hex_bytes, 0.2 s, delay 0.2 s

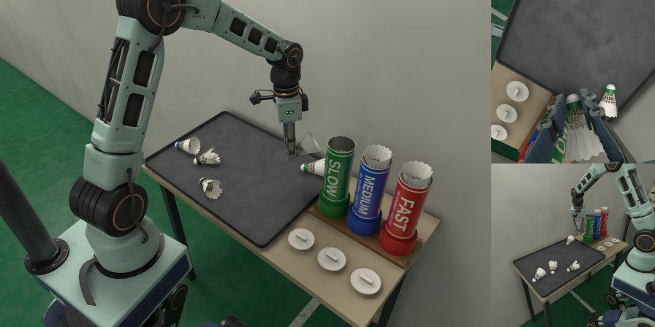R 83 677 819, 6 100 -6, -6 6 100, 25. Camera 845, -4 66 75, 100 6 0

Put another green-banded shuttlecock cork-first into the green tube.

7857C17088526878A4D90
